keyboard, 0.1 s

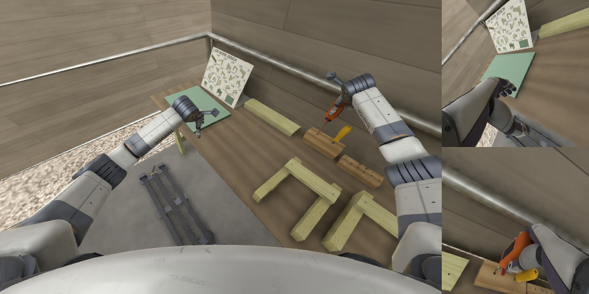R 548 446 578, 3 98 21, 83 -14 54, 39, tips 10 14 128, 20 69 129, 3 67 124, -10 42 58, -22 41 53. L -103 518 523, 0 100 0, -4 0 -100, 83, tips 15 2 124, 21 -96 125, 4 -96 125, -12 -96 122, -27 -95 107. Base. Head 0 52. Camera 685, 0 79 62, 100 0 0

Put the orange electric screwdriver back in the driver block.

R> f4 s1 x15
